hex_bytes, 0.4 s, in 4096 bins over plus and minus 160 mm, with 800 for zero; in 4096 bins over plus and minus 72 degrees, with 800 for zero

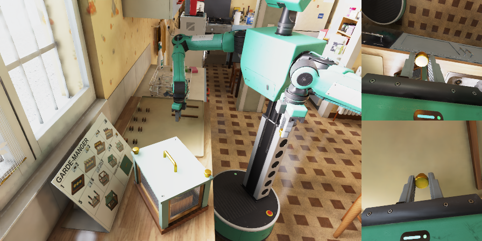R 14 766 1157, 0 100 0, 34 0 94, 26. L 372 448 618, 1 100 1, -8 1 -100, 26. Base. Camera 837, 2 56 83, 100 -4 0

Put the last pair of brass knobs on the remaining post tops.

8007FF78E800800800D87800800800800800800FFF800800800
